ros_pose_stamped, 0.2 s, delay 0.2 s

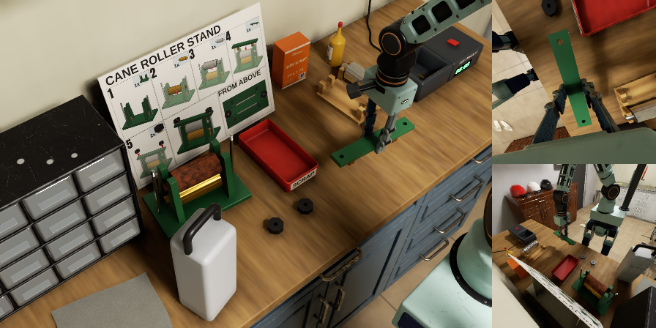R 399 -180 942, 0 0 -100, 98 -18 0, 35. Base. Camera -9 615 1876, 45 -44 -77, -68 -73 1
pose: {position: {x: 0.3986, y: -0.1804, z: 0.9417}, orientation: {x: -0.768, y: -0.640, z: 0.001, w: 0.002}}
gripper: {position: 0.0350}
base: {forward: 0.0000, left: 0.0000, turn_left: 0.000}

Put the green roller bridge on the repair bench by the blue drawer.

pose: {position: {x: 0.3930, y: -0.1889, z: 0.8863}, orientation: {x: -0.768, y: -0.641, z: 0.002, w: 0.000}}
gripper: {position: 0.0000}
